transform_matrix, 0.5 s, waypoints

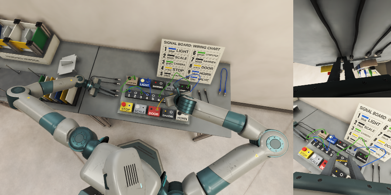R 529 8 270, 41 41 -82, 70 -71 0, 41. L 415 391 17, 27 -77 -57, 94 33 0, 13. Base. Camera 150 -52 1157, 30 17 -94, 50 -87 0
right matrix: 0.582 0.704 0.407 0.529 0.575 -0.710 0.407 0.008 0.575 -0.003 -0.818 0.270; gripper: 0.041
left matrix: -0.193 0.944 0.268 0.415 0.541 0.330 -0.774 0.391 -0.819 -0.004 -0.574 0.017; gripper: 0.013
base: 0.000 0.000 0.000

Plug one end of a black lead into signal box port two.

right matrix: 0.578 0.710 0.402 0.520 0.581 -0.704 0.409 0.021 0.573 -0.003 -0.820 0.260; gripper: 0.100
left matrix: -0.059 0.974 0.217 0.439 0.625 0.206 -0.753 0.347 -0.779 0.092 -0.621 0.196; gripper: 0.000
